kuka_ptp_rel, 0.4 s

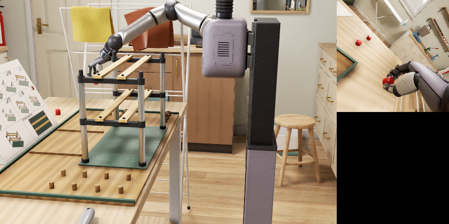R joints 116 38 40 85 -105 -39 69, 626 -208 125, 1 0 -100, 98 -18 1, 13, tips 13 27 104, 20 53 105, 5 53 105, -8 35 48. Torso joints 839. Base. Camera -18 1762 556, 15 -95 -27, -99 -16 0

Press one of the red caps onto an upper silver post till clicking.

PTP_REL {A1 8.26, A2 -3.49, A3 3.65, A4 11.46, A5 1.47, A6 -9.54, A7 9.05}
GRIP(0.3)
SET_ring({ring_x 0.0, ring_y 1.1, ring_z -0.9})
